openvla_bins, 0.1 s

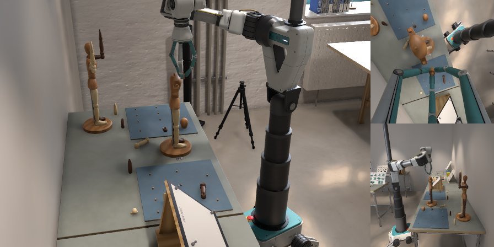R -10 -201 1775, 2 89 46, 77 28 -58, 12, tips 0 -13 199, 11 6 199, -10 6 199. Base. Camera 1050, 0 -88 -47

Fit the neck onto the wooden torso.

122 121 138 128 128 128 0 128 128 128 128 128 128 128 128 128 128 128 128
